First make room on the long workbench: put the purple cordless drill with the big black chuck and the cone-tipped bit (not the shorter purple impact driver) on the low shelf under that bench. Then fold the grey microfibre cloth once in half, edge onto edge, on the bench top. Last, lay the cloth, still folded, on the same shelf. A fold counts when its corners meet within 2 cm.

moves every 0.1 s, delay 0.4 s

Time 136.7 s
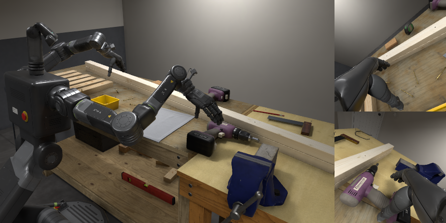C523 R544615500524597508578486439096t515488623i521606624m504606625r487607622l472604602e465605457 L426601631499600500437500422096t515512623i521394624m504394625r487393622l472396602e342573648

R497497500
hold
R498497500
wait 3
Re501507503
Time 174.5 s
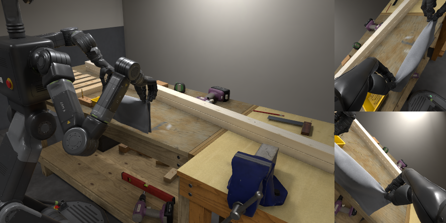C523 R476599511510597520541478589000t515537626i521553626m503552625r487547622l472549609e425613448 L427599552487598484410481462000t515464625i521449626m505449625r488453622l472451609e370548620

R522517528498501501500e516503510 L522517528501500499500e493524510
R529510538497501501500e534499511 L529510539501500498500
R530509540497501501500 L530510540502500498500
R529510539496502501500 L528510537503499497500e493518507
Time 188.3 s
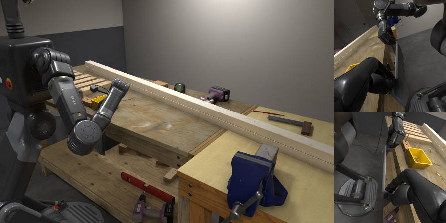C523 R418637528472594482455504589000t518537625i522553626m508550627r487547621l472549609e426609445 L372637572504594465411519541000t516460624i520446626m502451626r487453622l472451610e282589639

R475547508502503497500e465510500 L472547505507496500500
R480541509502503497500e470509502 L478541506506496500500
R486532508501503497500 L483531506505496500500
R493518505 L491517504
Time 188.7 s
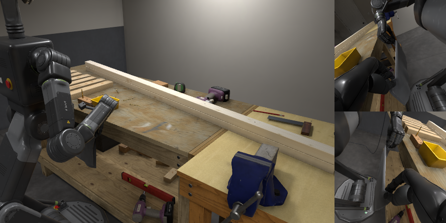C523 R406656530474595485457503590000t518537625i522553626m508550627r487547621l472549609e411615443 L359656573508596474410518540000t516460624i520446626m502451626r487453622l472451610e269591632

R498507502
hold
hold
hold
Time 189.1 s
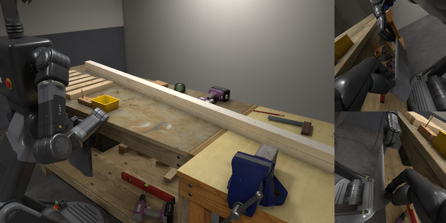C523 R399670533477596487461503592000t518537625i522553626m508550627r487547621l472549609e402618445 L351670575509598480408516537000t516460624i520446626m502451626r487453622l472451610e263593627

hold
hold
hold
R501500500
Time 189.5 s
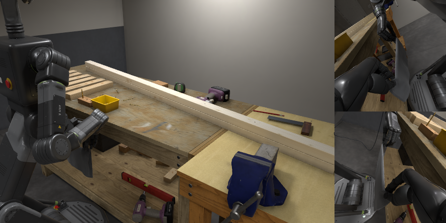C523 R399670533477597487461503592000t518537625i522553626m508550627r487547621l472549609e402618445 L351670575509598481408516537000t516460624i520446626m502451626r487453622l472451610e263593627

hold
hold
hold
hold
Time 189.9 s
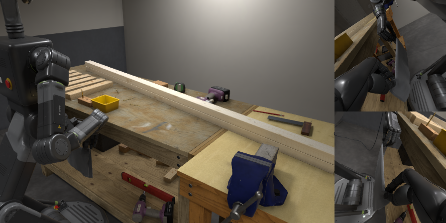C523 R399670533477597487461503592000t518537625i522552626m508550627r487547621l472549609e402618445 L351670575509598481408516537000t516460624i520446626m502451626r487453622l472451610e263594627

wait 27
R501501500 L501501500
R501505500e509501497 L501505500e499506499
R501510500e516504495 L500510501e498511499
R501515500e517508495 L500515501e498517499
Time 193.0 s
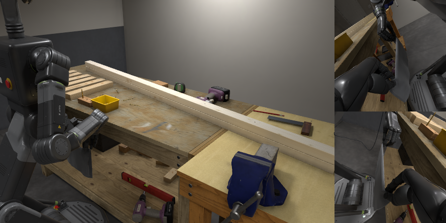C523 R399670533477597487461503592000t518537625i522552626m508550627r487547621l472549609e402618445 L351670575509598481408516537000t516460624i520446626m502451626r487453622l472451610e263594627

R501518500e515511496 L501518501e498520499
R501522500e515513497 L500522500e499523499
R501526501e515515498 L500527501e500525499
R501526501e513516499 L500526501e500525499
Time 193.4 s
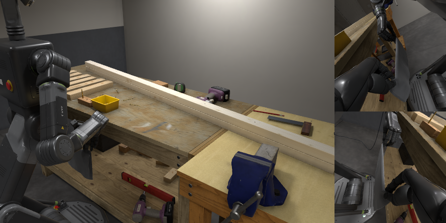C523 R399674533477597487461503592000t518537625i522553626m508550627r487547621l472549609e406620443 L351674575509598481408516537000t516460624i520446626m502451626r487453622l472451610e263598627

R501523500e511516499 L501522501e499524500
R501522500e510516499 L500522501e499524500
R501522500e509516499 L500523501e499524500
R500522501e509516500 L500522501e499523500
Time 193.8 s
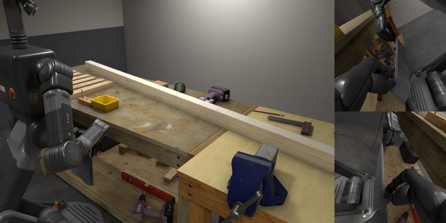C523 R399685533477597487461503592000t518537625i522552626m508550627r487547621l472549609e412626443 L351685575509598480408516537000t516460624i520446626m502451626r487453622l472451610e263608626

R501520500499500500500e509516500 L500520501e499522500
R501521500e509516500 L500521500e499523500
R501520500e508515500 L500520500e499523500
R500520500500500501500e508515500 L500520500499500501500e499522501
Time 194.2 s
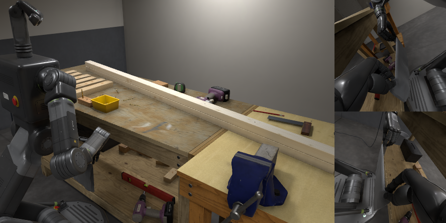C523 R399694533477597487461503592000t518537625i522552626m508550627r487547621l472549609e416633443 L351694575509598480408516537000t516460624i520446626m502451626r487453622l472451610e262618626

R501521500e508515500 L500520501e499522501
R501521500e508515500 L500521501e499523501
R501521501e509515501 L500521501e499523501
R500521501e509515501 L500522501e499523500
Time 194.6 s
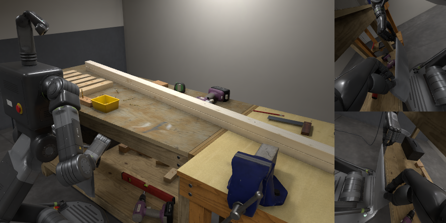C523 R399703532477596487461503592000t518537625i522553626m508550627r487547621l472549609e419640443 L351703574509598480408516537000t516460624i520446626m502451626r487453622l472451610e262628627

R500520500e509514501 L500520501e499522501
R501520500e509514501 L500519501e499522501
R501521500e509515502 L500521500e499523501
R501520500e510514502 L500521500e499523501
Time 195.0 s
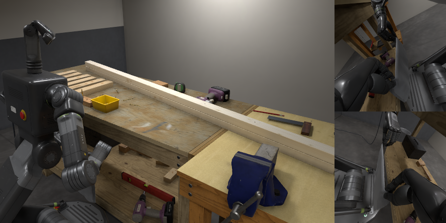C523 R399711532477596487461503592000t518537625i522553626m508550627r487547621l472549609e422645443 L351711574508598480408516536000t516460624i520446626m502451626r487453622l472451610e262635627

R501521500e511514502 L501521501e500524501
R501520500e511514502 L501520501e499523501
R501520501e512514503 L500520501e499523501
R501520501e513513503 L500519501e499522501
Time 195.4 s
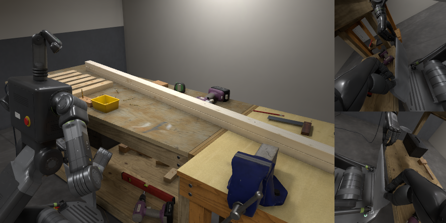C523 R399721532477596487461503592000t518537625i522553626m508550627r487547621l472549609e427653444 L351721574508598480408515536000t516460624i520446626m502451626r487453622l472451610e262647627

R501517501e514512503 L500517501e499521502
R501513500500500499500e514509503 L500513501501500500500e498519502
R501508500e513505503 L501508501e498513501
Re511500503 L501502501501500499500e499505500
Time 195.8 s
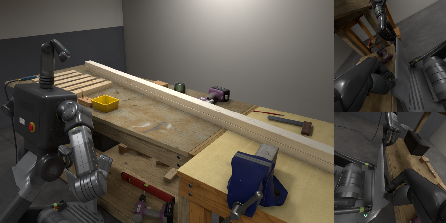C523 R399730533476596487461503592000t518537625i522553626m508550627r487547621l472549609e432659445 L351730574508598480408516536000t516460624i520446626m502451626r487453622l472451610e262657628

Le499500500
R500500500500500500500
hold
L500501501
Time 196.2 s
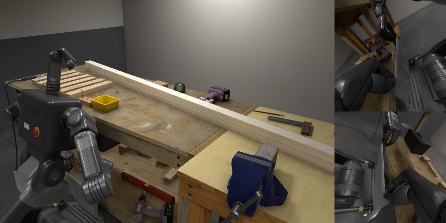C523 R400733533477597487461503592000t518537625i522553626m508550627r487547621l472549609e437661446 L351733575509598481408516537000t516460624i520446626m502451626r487453622l472451610e261663628

hold
hold
hold
hold
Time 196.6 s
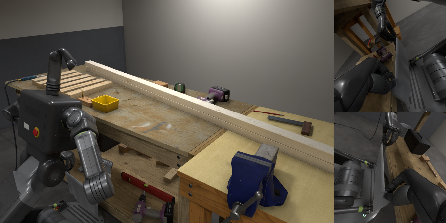C523 R399733533478597488461503592000t518537625i522553626m508550627r487547621l472549609e437661446 L351733575510598481408516537000t516460624i520446626m502451626r487453622l472451610e261663628

hold
hold
hold
hold
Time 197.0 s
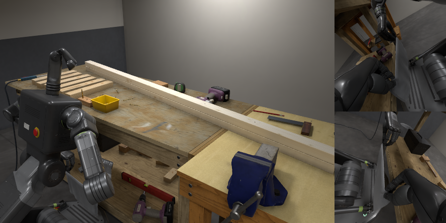C523 R399734533477597487461503592000t518537625i522553626m508550627r487547621l472549609e437662446 L351734575509598481408516537000t516460624i520446626m502451626r487453622l472451610e261663628

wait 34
R503509507500501500500 L502509507500498501500
R507520515500502499500 L505520515501494502500
R511530523500503499500 L509530522502491503500
R513536528500504498500 L510535526502490503500
R513538530501504498500 L511538528502489503500
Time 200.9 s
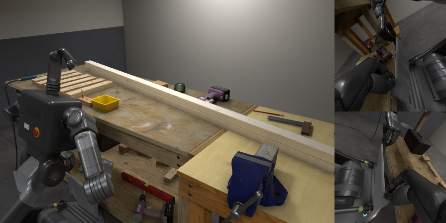C523 R399734533477597487461503592000t518537625i522553626m508550626r487547621l472549609e436663447 L351734575509598481408516536000t516460624i520446626m502451626r487453622l472451610e261663628

R513538530501504498500 L511539529502488503500
R514537530501505498500 L512537528503488503500
R516534531501506497500 L513534529503488503500
R520526532502507496500 L517526530503489503500
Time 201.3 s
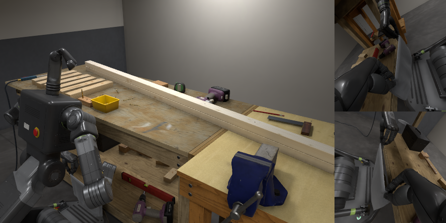C523 R404747543479597489466504594000t518537625i522552626m508550626r487547621l472549609e432678455 L355747584508598484404511525000t516460624i520446626m502451626r487453622l472451610e264670625

R522516532502508495500 L522516532503489503500
R525510533503510494500 L525510533504489503500
R526508533503510494500e485517521 L526507533503489503500
R526508533503510494500 L527508533503489502500
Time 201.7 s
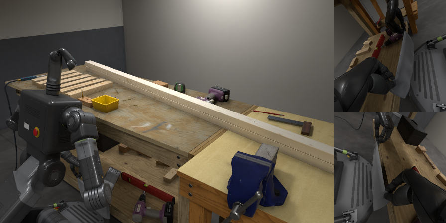C523 R410762556481598491474503596000t517537625i522552626m508550627r487547621l472549609e428689466 L360762596506599489401507508000t516460624i520446626m502451626r487453622l472451610e269679620

R526510532503511494500 L527510534503489502500
R525515529504512493500 L523516530503488502500
R523521527504514493500 L522521529503487502500
R520527524504514493500 L519527525502486502500
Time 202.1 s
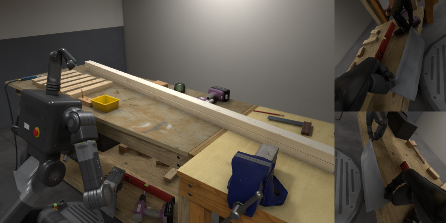C523 R419767568487599496485502599000t517537625i522552626m508550627r487547621l472549609e424695473 L369767608503600493400503494000t516460624i520446626m502451626r487453622l472451610e274685619

R518531522504514494500 L518530523502486501500
R517531521503513495500 L517531520502487501500
R517527521503512495500 L517527520502489501500
R515521519503510496500 L515521519502490500500
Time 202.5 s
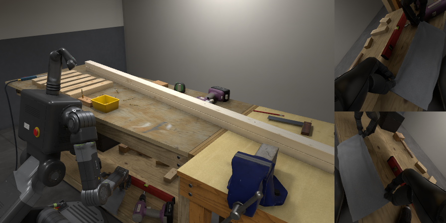C523 R431775582496600503506497600000t517537625i522552626m508550627r487547621l472549609e416703487 L381775623501600497403500475000t516460624i520446626m502451626r487453622l472451610e288695614

R512516516503509497500 L513515518501491500500
R511510513502508498500 L510511513501493500500
R508507509502506499500 L508507510501494500500
R505503505501503499500 L504503505
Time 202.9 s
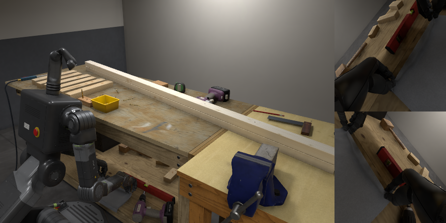C523 R438786590503600507521493597000t517537625i522552626m509551627r487547621l472549609e410706497 L387786631500600498409499460000t515460624i520446626m502451626r487453622l472451610e298701609

R501501501
hold
L500500500
hold
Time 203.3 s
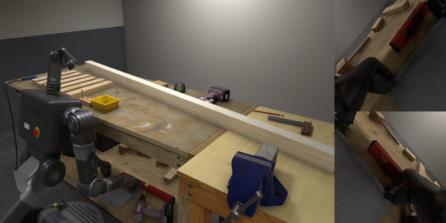C523 R443792596507599510532489594000t516537625i522552626m509551627r487547621l472549609e407707507 L392792637500600499414499449000t515460624i520446626m502451626r487453622l472451610e307704606

R499498499 L499497499
R499496498 L498495498
R498493497 L497493496
R498492496 L496492496
R497494497 L496494496
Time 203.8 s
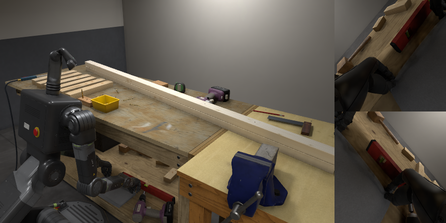C523 R443792596507599509532489594000t516537625i522552626m509551627r487547621l472549609e406708507 L393792637500600500414500449000t515460624i520446626m502451626r487453622l472451610e307704605

R498498497 L497498496
R498502498 L497502495
R498505497 L498505496
R498505498 L498506497
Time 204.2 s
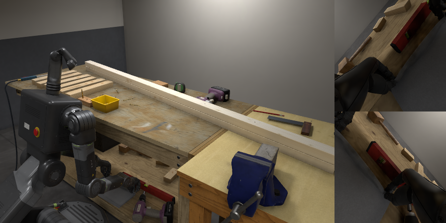C523 R442789595507599509532489594000t516537625i522552626m509551627r487547621l472549609e404707505 L391789636500600500414500449000t515460624i520446626m502451626r487453622l472451610e304704604

R499505498 L498504498
L498502498
hold
hold
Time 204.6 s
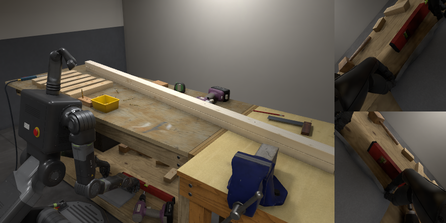C523 R441791594507599510532489594000t516537625i522552626m509551627r487547621l472549609e404707505 L390791634500600500414499449000t515460624i520446626m502451626r487453622l472451610e304704603

hold
hold
hold
hold
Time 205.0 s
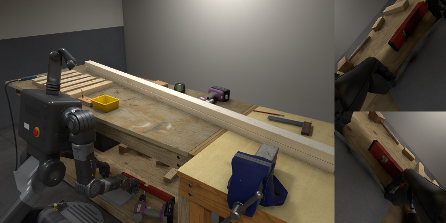C523 R441792594507599510532489594000t516537625i522552626m509551627r487547621l472549609e405707505 L390792634500600500414500449000t515460624i520446626m502451626r487453622l472451610e304704603

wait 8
Re507500497
Re516499493
R500501498e522498492
Re523497493
Re523497494
Re523497495
Re524496497
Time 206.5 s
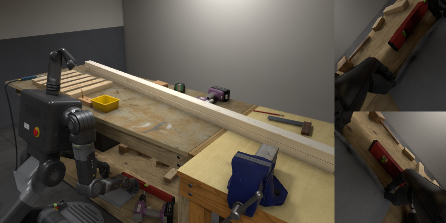C523 R441792594507599510532488594000t516537625i522552626m509551627r487547621l472549609e410707503 L390792634500600500414500449000t515460624i520446626m502451626r487453622l472451610e304704603

Re524495498
R501501498e525495499
Re525494501
Re526493502
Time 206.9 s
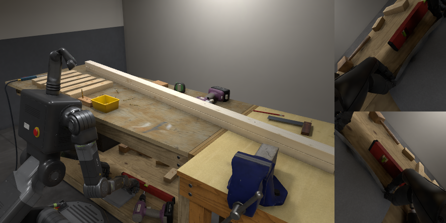C523 R441792594507599510532488594000t516537625i522552626m509551627r487547621l472549609e419706501 L390792634500600500414500449000t515460624i520446626m502451626r487453622l472451610e304704603

Re526492504
R501501498499501500500e526492506
Re520493505
R501501498
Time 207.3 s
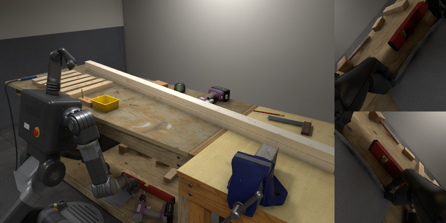C523 R441791594507599510532488594000t516537625i522552626m509551627r487547621l472549609e429703501 L390792634500600500414500449000t515460624i520446626m502451626r487453622l472451610e304704603

hold
hold
R499497496500499499500 L498496498502500496500
R497492495501498498500 L496491496504501492500
